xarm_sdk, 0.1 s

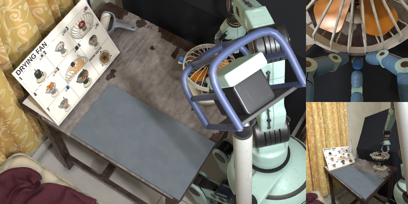R 280 -230 185, 0 0 -100, 83 -55 0, 29, tips 0 -23 146, 20 12 146, -19 11 146. Base. Camera -200 739 1664, 32 -35 -88, -76 -65 -2
arm.set_servo_cartesian([279.6, -230.4, 184.9, -179.9, 0.0, 56.3])
arm.set_gripper_position(172)
arm.move_thumb(0.0, -22.8, 145.7)
arm.move_index(19.7, 11.8, 145.6)
arm.move_middle(-18.6, 10.6, 146.1)
base.move(0.0, 0.0, 0.0)

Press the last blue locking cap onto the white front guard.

arm.set_servo_cartesian([279.8, -230.3, 185.0, -179.9, 0.0, 56.3])
arm.set_gripper_position(184)
arm.move_thumb(0.0, -25.1, 146.7)
arm.move_index(20.1, 11.5, 146.5)
arm.move_middle(-18.1, 11.0, 146.2)
base.move(-0.1, 0.0, 0.0)
